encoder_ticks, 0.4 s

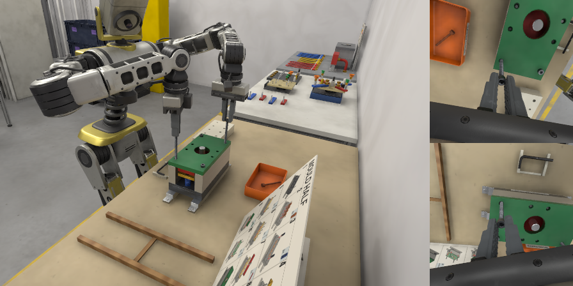R joints 97 46 -80 110 -81 102 -138, 406 -176 1076, 1 0 -100, -40 92 -1, 12. L joints 111 8 -105 72 -66 87 156, 487 5 1076, 0 1 -100, -99 -10 0, 11. Torso joints 438. Base. Camera 832 -778 1436, -39 79 -47, 88 47 6
3151,2572,1133,3299,1128,3206,472,12,3315,2140,856,2864,1294,3033,3822,11,438,0,0,2048

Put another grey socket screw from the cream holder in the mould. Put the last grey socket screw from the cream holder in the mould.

3139,2576,1127,3306,1115,3195,472,0,3306,2140,851,2871,1288,3022,3826,0,438,0,0,2048
